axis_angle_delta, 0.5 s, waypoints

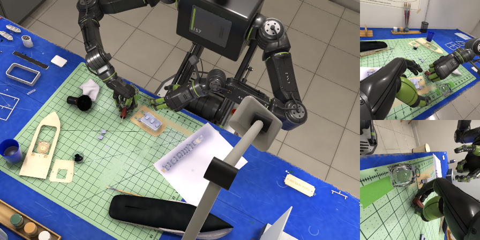R 485 -146 781, 46 19 -87, -38 92 0, 14, tips 16 35 123, 24 65 125, 6 63 124, -10 41 57, -22 41 51. L 422 -29 888, -13 -72 -68, -99 17 0, 66, tips 15 -6 125, 24 -87 126, 6 -87 125, -10 -40 66, -21 -39 60. Camera 1150 333 2110, -48 -18 -86, -48 88 8

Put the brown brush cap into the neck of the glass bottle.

right position: 0.0 0.0 3.2; rotation: -0.42 0.89 -0.18 0.4; gripper: 0.0; thumb: 0.1 1.0 -0.3; index: -0.1 -0.6 -0.1; middle: 0.0 -0.5 -0.1; ring: 0.0 0.2 -0.1; little: 0.0 0.1 -0.1
left position: 0.0 -0.1 0.0; gripper: 6.6; thumb: 0.0 0.0 0.0; index: 0.0 0.0 0.0; middle: 0.0 0.0 0.0; ring: 0.0 0.0 0.0; little: 0.0 0.1 0.0
